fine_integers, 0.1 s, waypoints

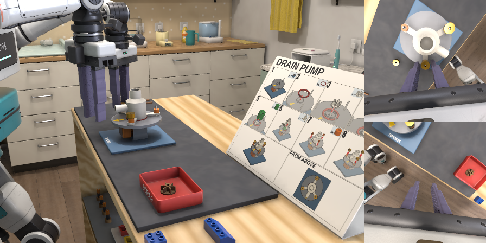R 445 -260 163, 0 0 -100, 71 -71 0, 34. L 474 -1 116, -1 0 -100, -50 -87 0, 31. Camera 613 -1081 416, 4 95 -32, 100 -4 0
44545,-25995,16293,-29022,-11986,32,3408,47372,-57,11603,-30359,8057,92,3108

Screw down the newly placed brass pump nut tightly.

44585,-26040,16281,-29079,-11886,64,3408,47414,-38,11499,-31380,-1341,-7,3108
